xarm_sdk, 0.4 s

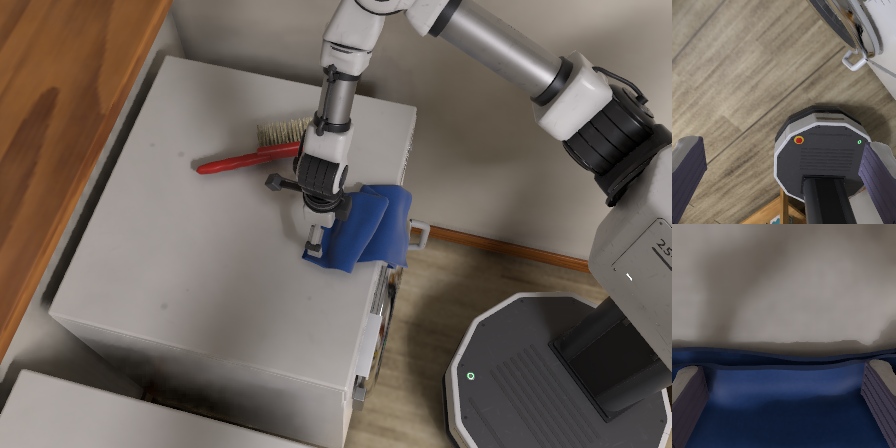R 417 -460 6, 0 0 -100, -76 -65 0, 96. L 680 247 209, 0 0 -100, 0 -100 0, 96. Camera 667 10 1139, -22 -37 -90, -86 51 0
right.set_servo_cartesian([417.4, -460.3, 6.0, 180.0, 0.1, -49.7])
right.set_gripper_position(850)
left.set_servo_cartesian([679.6, 247.5, 208.9, -180.0, 0.0, 0.0])
left.set_gripper_position(850)

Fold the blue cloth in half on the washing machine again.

right.set_servo_cartesian([427.5, -466.4, 2.8, 179.7, 0.2, -47.8])
right.set_gripper_position(848)
left.set_servo_cartesian([679.9, 247.0, 209.0, -179.9, 0.1, 0.0])
